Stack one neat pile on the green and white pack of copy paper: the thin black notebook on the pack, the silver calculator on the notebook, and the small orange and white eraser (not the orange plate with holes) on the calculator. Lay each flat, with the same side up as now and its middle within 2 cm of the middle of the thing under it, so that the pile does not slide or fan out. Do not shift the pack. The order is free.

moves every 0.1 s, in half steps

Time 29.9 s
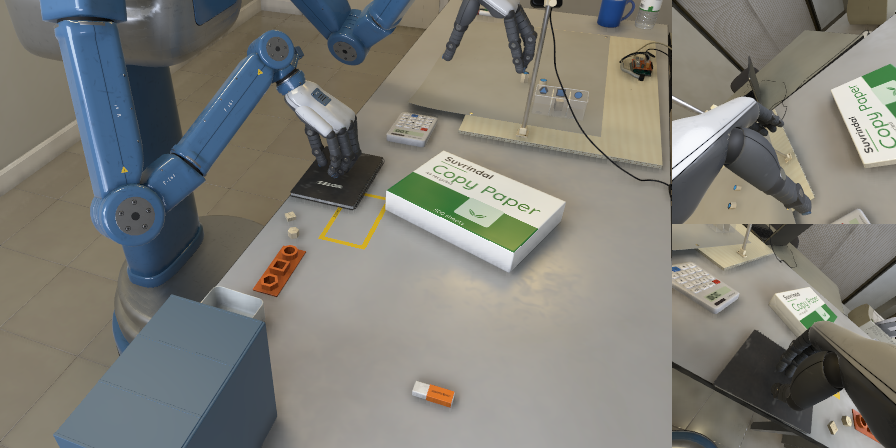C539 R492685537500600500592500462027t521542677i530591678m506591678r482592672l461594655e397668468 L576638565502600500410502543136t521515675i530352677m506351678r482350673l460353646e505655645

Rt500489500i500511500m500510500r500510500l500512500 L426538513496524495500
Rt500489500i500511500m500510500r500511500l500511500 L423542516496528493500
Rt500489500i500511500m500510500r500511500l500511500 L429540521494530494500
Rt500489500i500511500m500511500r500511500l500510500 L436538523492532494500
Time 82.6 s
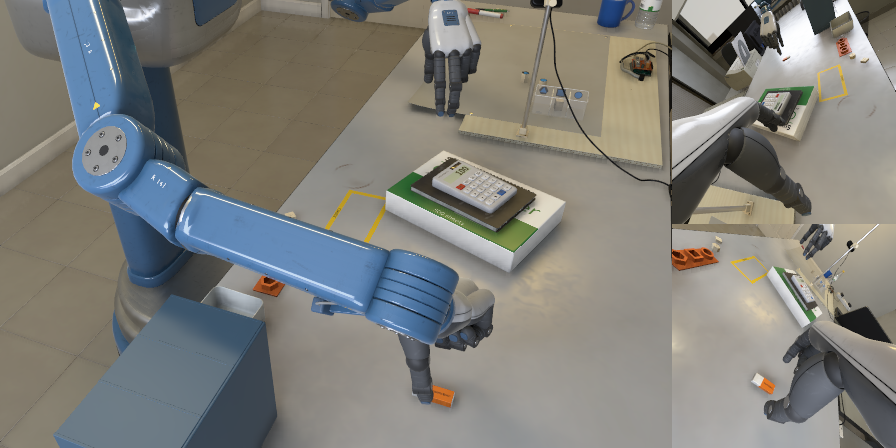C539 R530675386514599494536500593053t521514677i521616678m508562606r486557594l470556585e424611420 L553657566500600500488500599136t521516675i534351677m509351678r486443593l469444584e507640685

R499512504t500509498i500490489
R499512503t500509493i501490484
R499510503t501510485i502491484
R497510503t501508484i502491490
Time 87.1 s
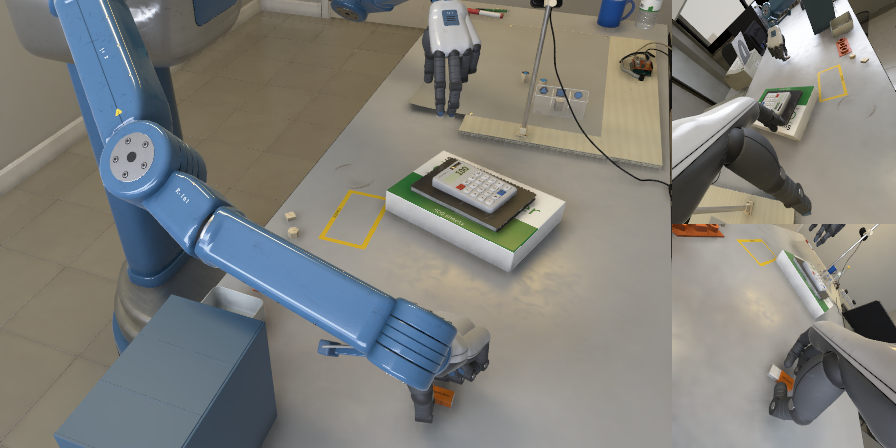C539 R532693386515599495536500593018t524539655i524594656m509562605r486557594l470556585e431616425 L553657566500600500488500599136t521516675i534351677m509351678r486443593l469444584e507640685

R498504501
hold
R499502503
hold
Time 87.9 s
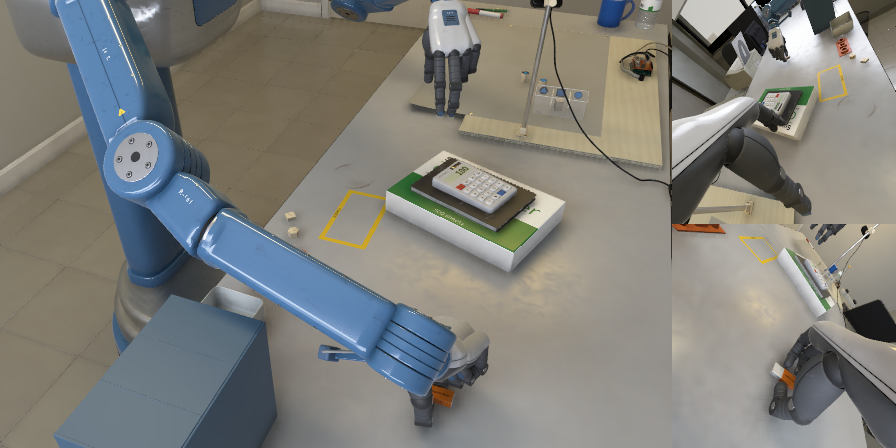C539 R532695386515599494536500593017t524539655i524594656m509562605r486557594l470556585e432616426 L553657566500600500488500599136t521516675i534351677m509351678r486443593l469444584e507640685

hold
hold
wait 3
Rt500502500i500498500
R499496503502500499500t500505500i500495500
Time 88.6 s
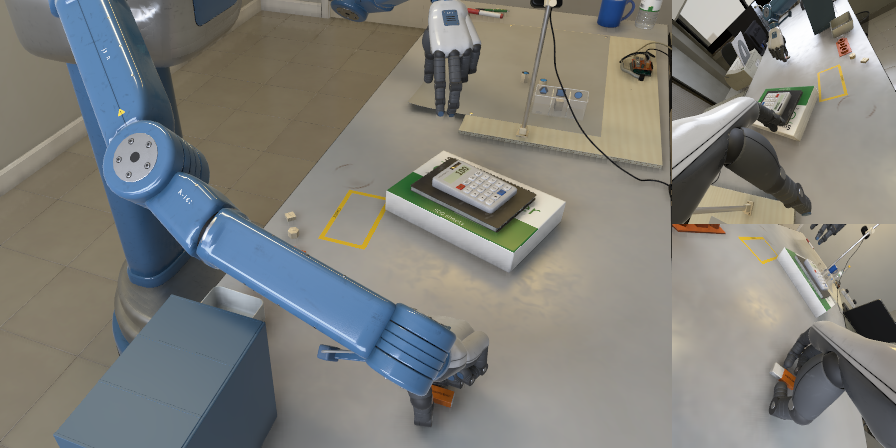C539 R532695386515599495536500593016t524540655i524593656m509562605r486557594l470556585e431616426 L553657566500600500488500599136t521516675i534351677m509351678r486443593l469444584e507640685

hold
R499496503502500499500i500495500
Rt500502500i501495500
Ri501495500
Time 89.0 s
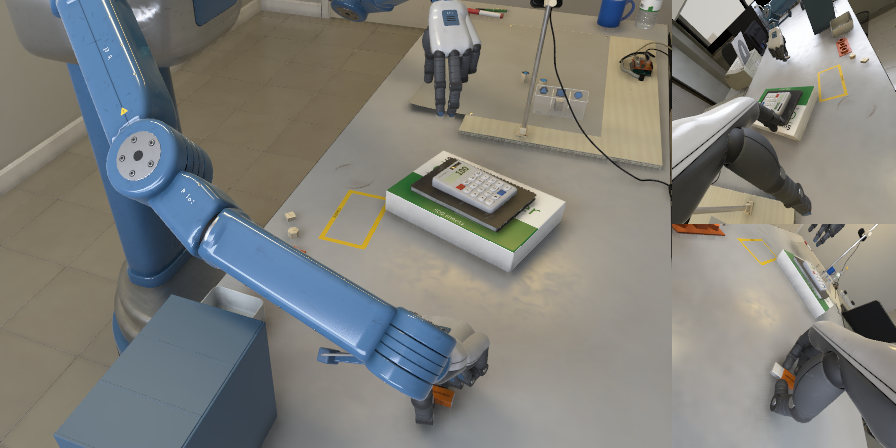C539 R532695386515599496536498593009t524544655i525588657m509561605r486557594l470556585e433615426 L553657566500600500488500599136t521516675i534351677m509351678r486443593l469444584e507640685

Rt500502500i501495500
Rt500503500i500495500
Rt500500499i500499499
Rt500502498i500497498m500500497r500500496l500500497
Rm500500495l501500496
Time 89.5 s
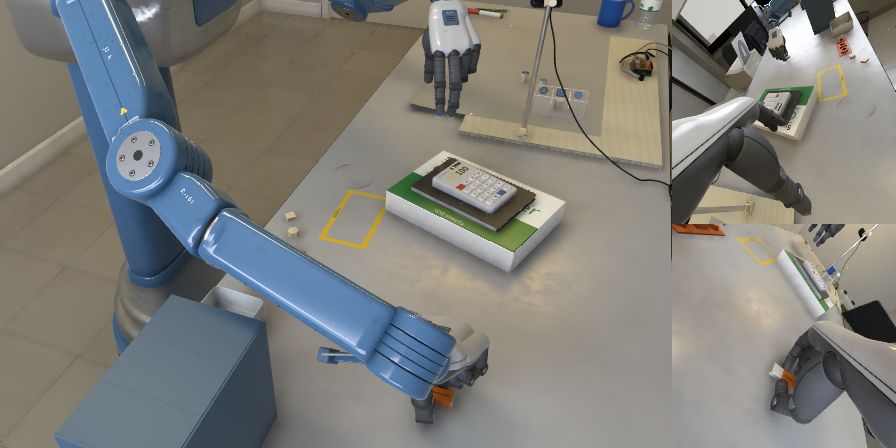C539 R532695386515599496536498593007t524545654i525585656m509562604r486557593l470556584e433615426 L553657566500600500488500599136t521516675i534351677m509351678r486443593l469444584e507640685

Rt501504499i501496499r500500496
R499492504m500500495r500500496l501501496
R499490504m500500496r500500496
R497486503t500504499m500500496r500501496l500501497
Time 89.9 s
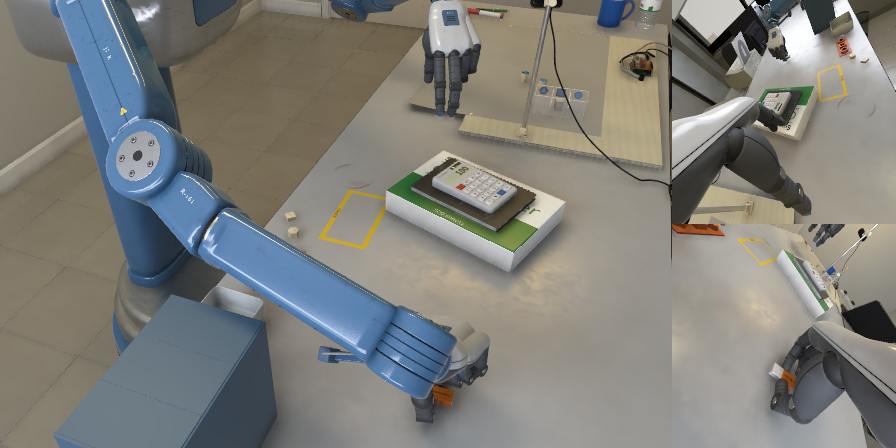C539 R532695386515599496536498593006t525545655i526584657m509562597r486557587l470557579e432615426 L553657566500600500488500599136t521516675i534351677m509351678r486443593l469444584e507640685

R497484503m500500496r500501496l500501497
R497482503
R499482504i500496498m500501497r499501497l500501497
R499482503
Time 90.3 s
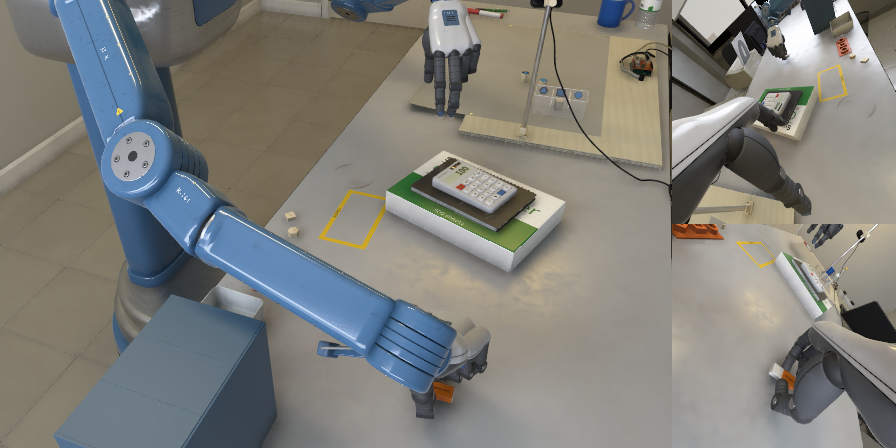C539 R532692386515599496536498593006t524545655i526584657m509562593r486558583l470558575e431615425 L553657566500600500488500599136t521516675i534351677m509351678r486443593l469444584e507640685

R499482503m500501498r499502498
R497482503
R497484503
R499488503
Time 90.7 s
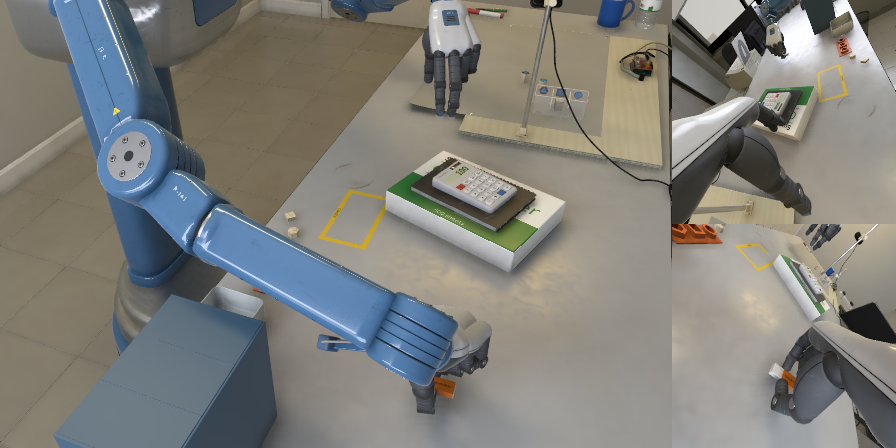C539 R532689386515599496536498593007t524545655i525584657m509563591r485559581l469558574e430615424 L553657566500600500488500599136t521516675i534351677m509351678r486443593l469444584e507640685

hold
hold
hold
hold
R499486509
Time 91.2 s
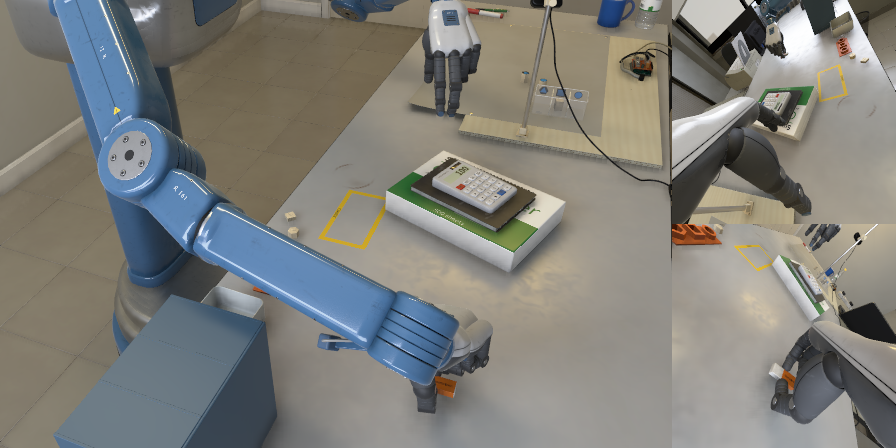C539 R532689386515599496536498593007t524545655i525584657m509563591r485559581l469558574e430614424 L553657566500600500488500599136t521516675i534351677m509351678r486443593l469444584e507640685

R501474516500502500500
R504462526
R507454536499504498500
R511450549499506498500
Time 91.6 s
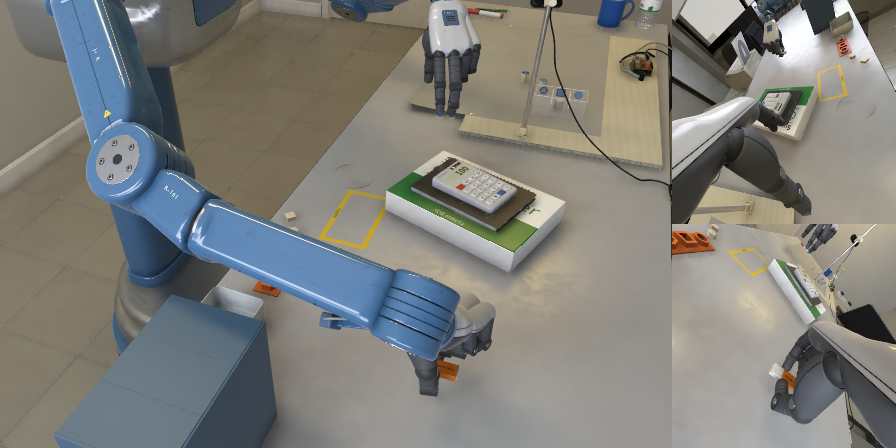C539 R533683390515599495538499593007t524545655i525584657m509563591r485559581l469558574e425616423 L553657566500600500488500599136t521516675i534351677m509351678r486443593l469444584e507640685

R517448560502506499500
R520454569502506499500
R522462571502506499500
R520470576503506501500e499508503
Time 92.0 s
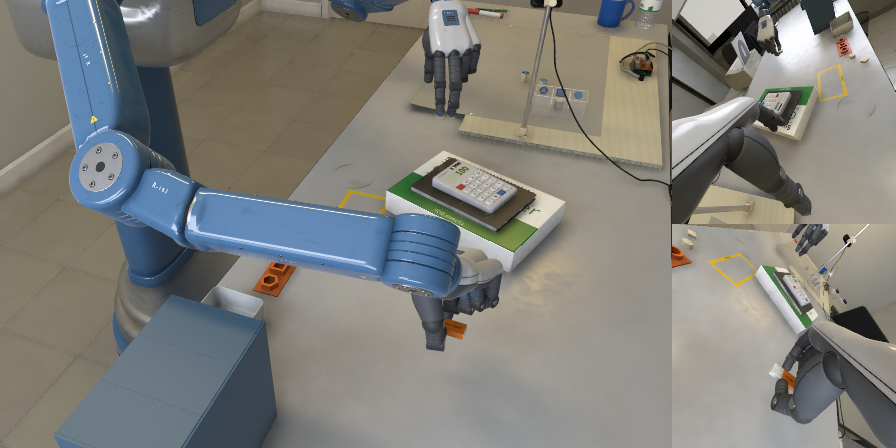C539 R537674403515599494542499591007t524545655i525584657m509563591r485559581l469558574e420618422 L553657566500600500488500599136t521516675i534351677m509351678r486443593l469444584e507640685

R522472577503506501500
R520476577502506499500
R521480579502506499500
R520484582502506499500
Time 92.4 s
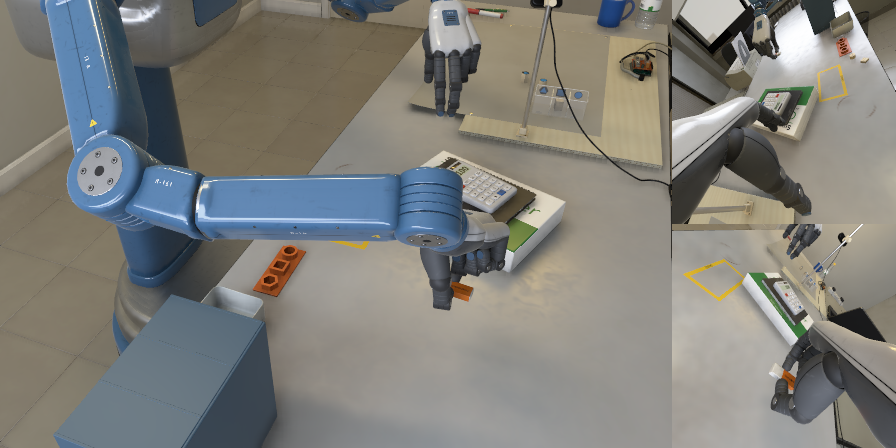C539 R542670419514599494546499589007t524545655i525584657m509563591r485559581l469558574e419620423 L553657566500600500488500599136t521516675i534351677m509351678r486443593l469444584e507640685

R522486581503506501500
R524490581503506501500
R524494581502508499500
R522496581502508499500
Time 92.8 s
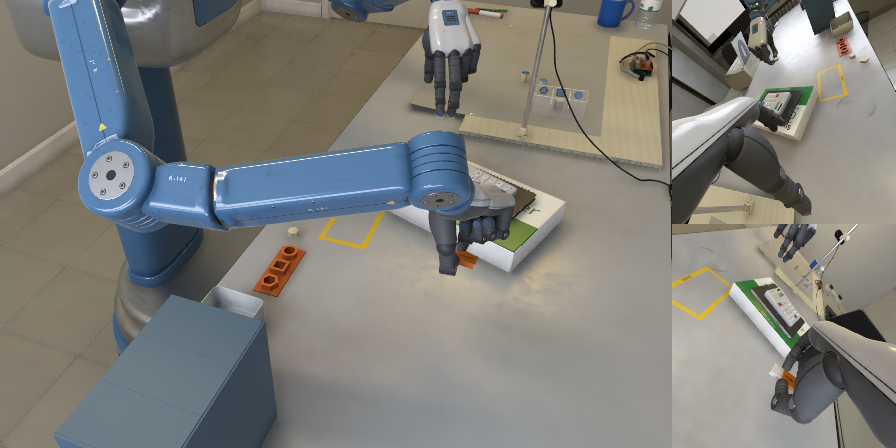C539 R547668435512599494551499586007t524545655i525584657m509563591r485559581l469558574e421624426 L553657566500600500488500599136t521516675i534351677m509351678r486443593l469444584e507640685

R521494579502508499500
R522494581502508499500
R521496579502508499500
R521496579502508499500
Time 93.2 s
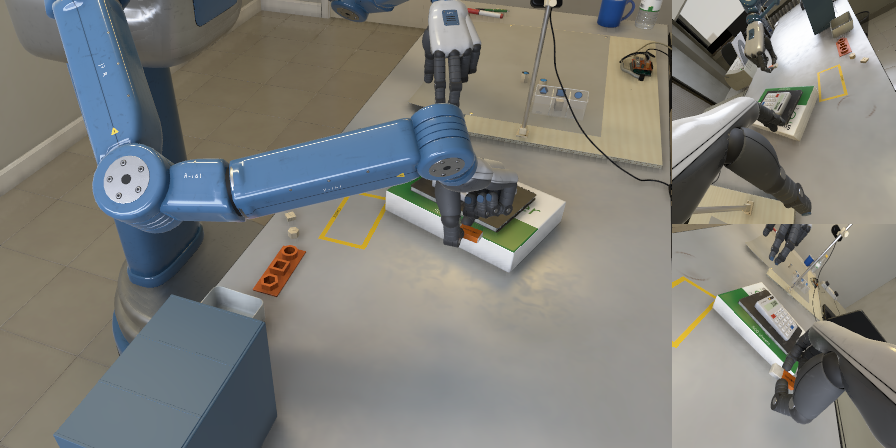C539 R551668451511599494556499583007t524545655i525584657m509563591r485559581l469558574e424627429 L553657566500600500488500599136t521516675i534351677m509351678r486443593l469444584e507640685

R521496579502508499500
R521496579502508499500e528510523
R519498580502508499500
R520498582502506499500
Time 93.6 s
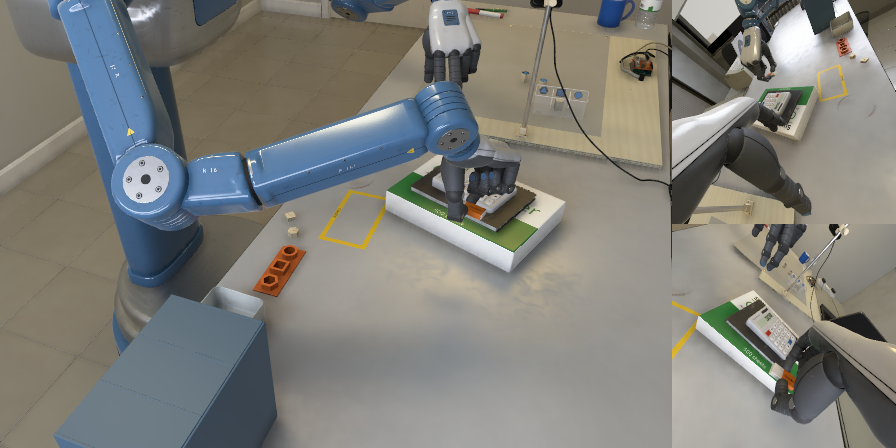C539 R556667468510599494561499579007t524545655i525584657m509563591r485559581l469558574e429630434 L553657566500600500488500599136t521516675i534351677m509351678r486443593l469444584e507640685

R518498582502508499500
R520498582500508500500
R520500577500508500500
R519506574502506499500
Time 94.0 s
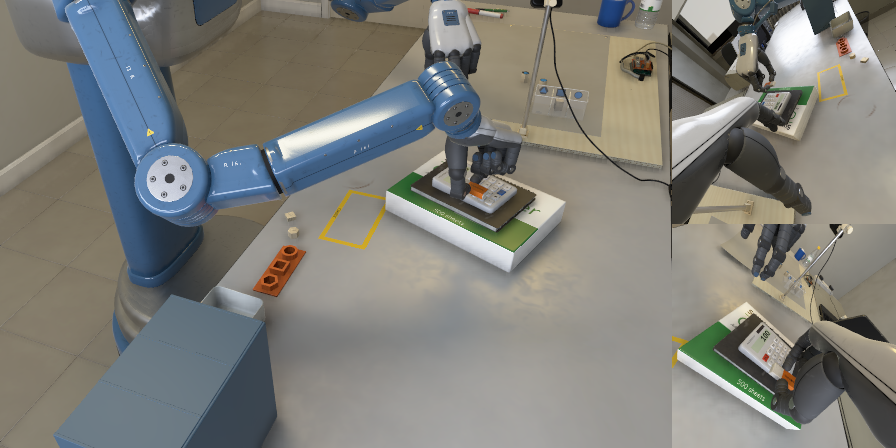C539 R561668484509599494566499575007t524545655i525584657m509563591r485559581l469558574e435633440 L553657566500600500488500599136t521516675i534351677m509351678r486443593l469444584e507640685

R517508566502506499500
R514512552
R511512543499504498500
R507510529
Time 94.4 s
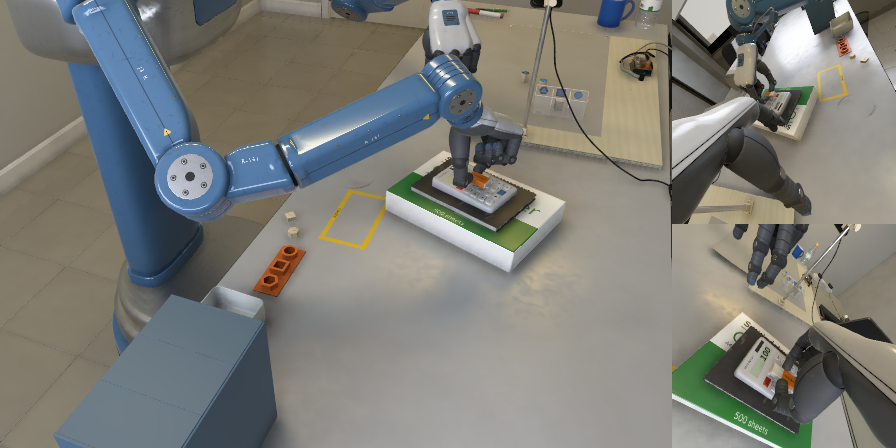C539 R564671496508599494568499573007t524545655i525584657m509563591r485559581l469558574e439636445 L553657566500600500488500599136t521516675i534351677m509351678r486443593l469444584e507640685

R505506522
R501502510
hold
hold
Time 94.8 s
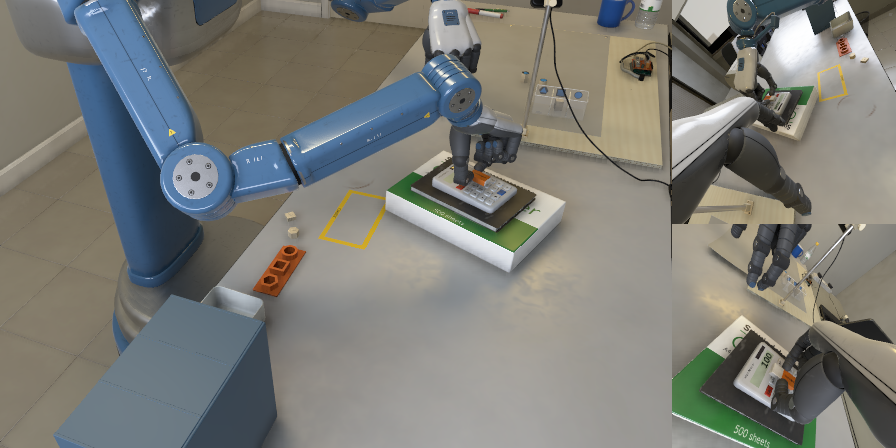C539 R565672499509599494569499573007t524545655i525584657m509563591r485559581l469558574e440637447 L553657566500600500488500599136t521516675i534351677m509351678r486443593l469444584e507640685

hold
hold
R497498499
R497500497
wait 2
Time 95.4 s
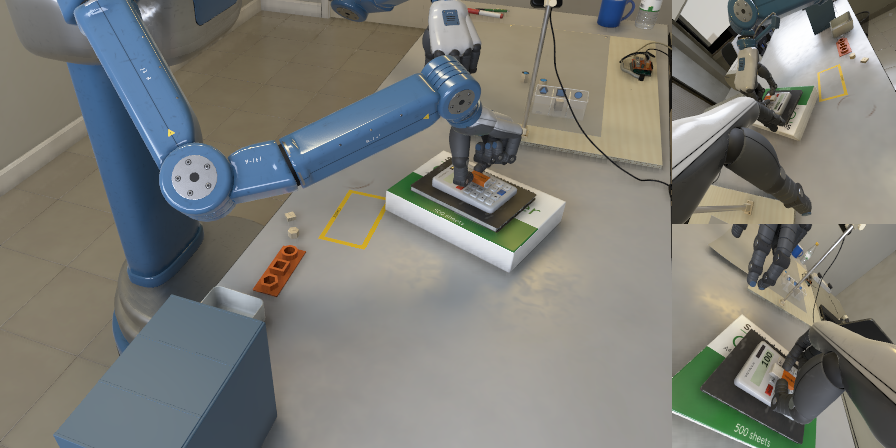C539 R565672498509599494569498573007t524545655i525584657m509563591r485559581l469558574e440637447 L553657566500600500488500599136t521516675i534351677m509351678r486443593l469444584e507640685

hold
R500498500
R501500497
R501502497
R502504499
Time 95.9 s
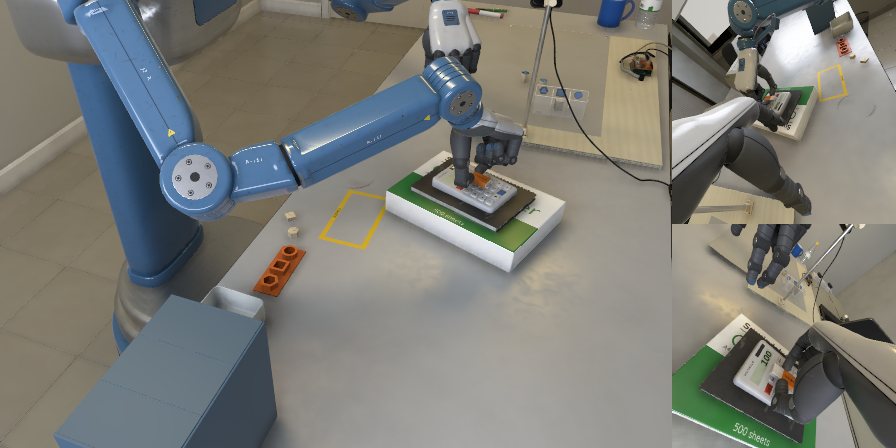C539 R565673498509599494569498573007t524545655i525584657m509563591r485559581l469558574e440637447 L553657566500600500488500599136t521516675i534351677m509351678r486443593l469444584e507640685

R503504501
R500502500
R498500501
R496500499
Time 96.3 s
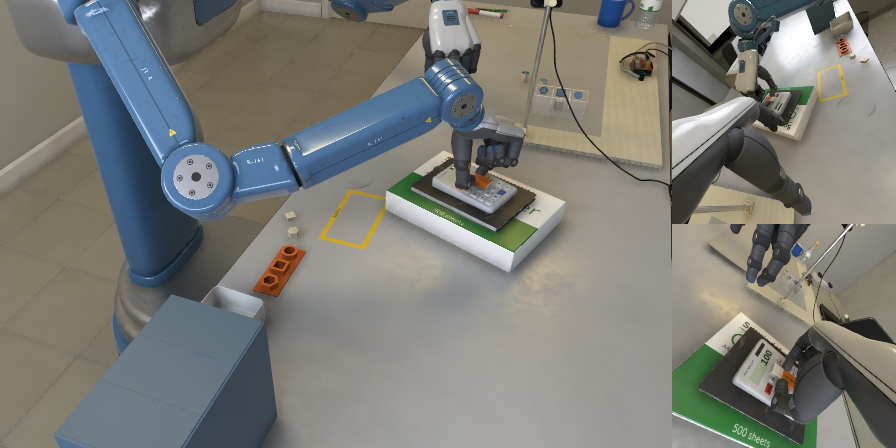C539 R566674498509599494569498573007t524545655i525584657m509563591r485559581l469558574e440637447 L553657566500600500488500599136t521516675i534351677m509351678r486443593l469444584e507640685

hold
hold
R498498501
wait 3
R497500499t500503499i500497499
Rt500501500i500499500
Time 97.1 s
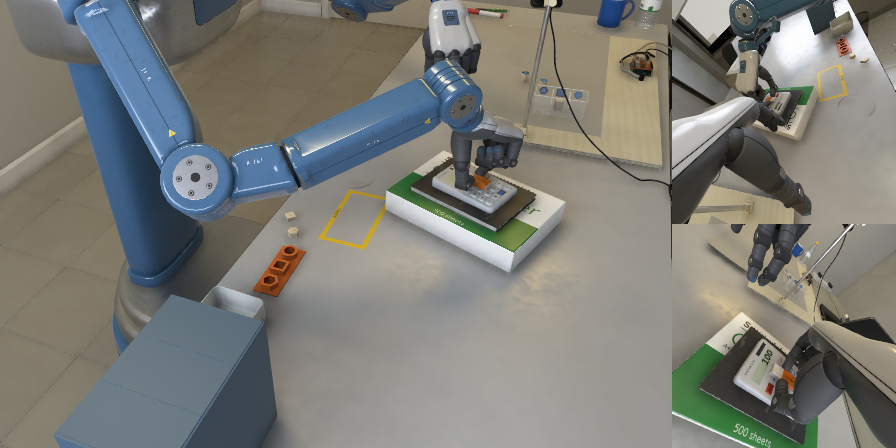C539 R566674498509599494569498573007t524545655i525584657m509563591r485559581l469558574e440637447 L553657566500600500488500599136t521516675i534351677m509351678r486443593l469444584e507640685

Rt500499500i500501500
hold
Rt500499500
Rt500499500i500501500
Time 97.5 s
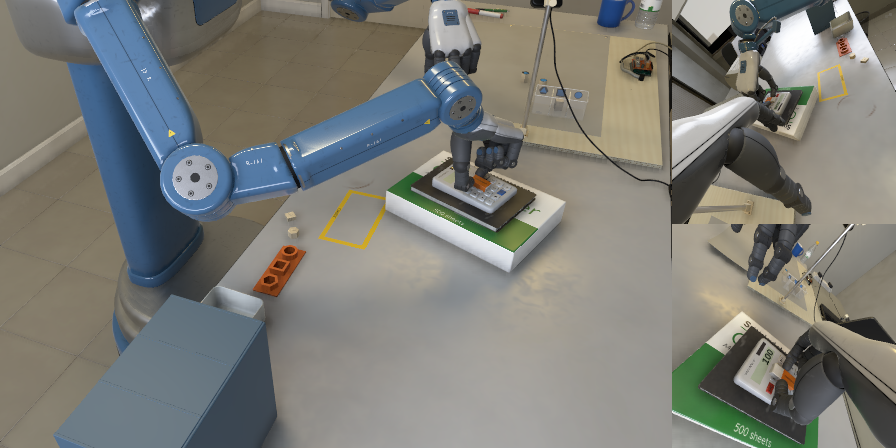C539 R566674498509599494569498573009t524544655i525586657m509563591r485559581l469558574e440637447 L553657566500600500488500599136t521516675i534351677m509351678r486443593l469444584e507640685

hold
Rt500497500i499504500m500500501r500500501l500500501
Rt500498500i499504500m500499507r500499503l500499502
Rt500499500m500499510r501496505l501496505
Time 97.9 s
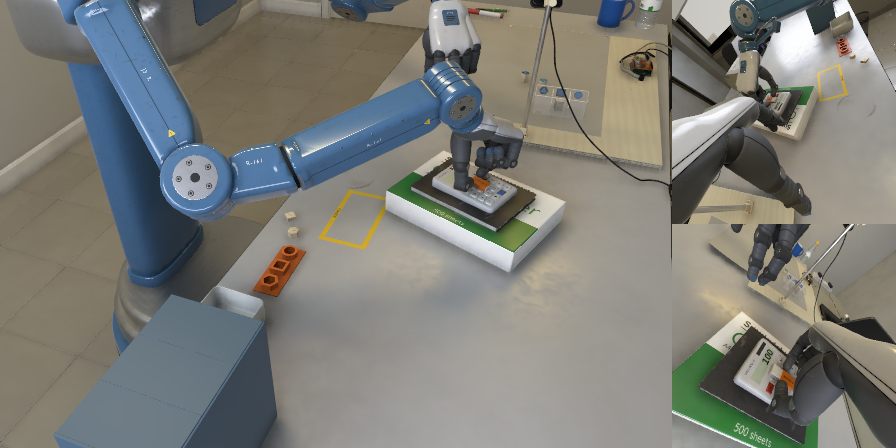C539 R566674498509599494569498573013t524542655i525589657m509562593r486559583l469558575e440637447 L553657566500600500488500599136t521516675i534351677m509351678r486443593l469444584e507640685

Rt500501500m500499510r500498508l502497505
Rm500500507l501497504
Ri500501500m500500503r500501505l501500502
Rt500497500i500503500m500501502r500500503l500500503
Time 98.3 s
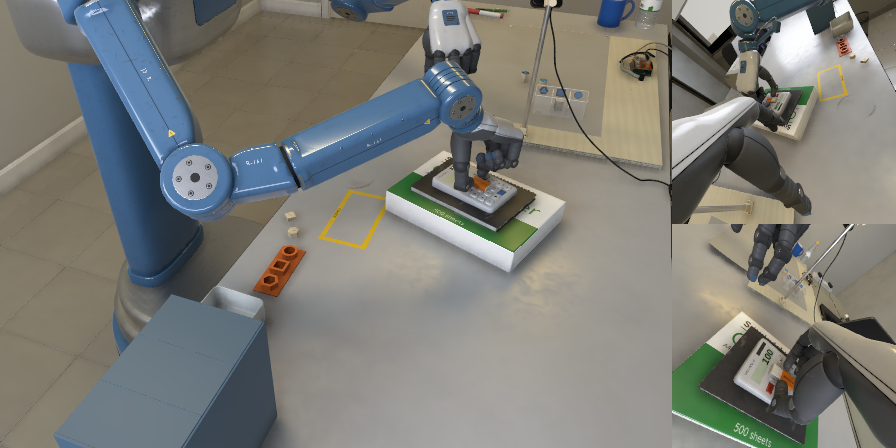C539 R566674498509599494569498573012t524542655i524591657m509561604r486557591l470554581e440637447 L553657566500600500488500599136t521516675i534351677m509351678r486443593l469444584e507640685

Rr500500503
Rl500500502
Rm500500501l500501502
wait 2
Ri500501500
R498496501i500501499
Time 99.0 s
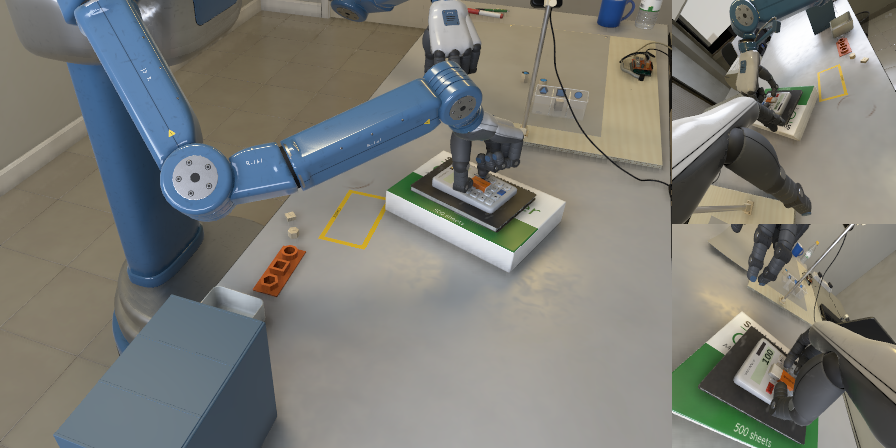C539 R566674498509599494569498573017t524539655i524594657m509562605r486557594l470555584e440637447 L553657566500600500488500599136t521516675i534351677m509351678r486443593l469444584e507640685

R498486501
R496472501
R496456501
R496446499500502500500t500498500i499502500
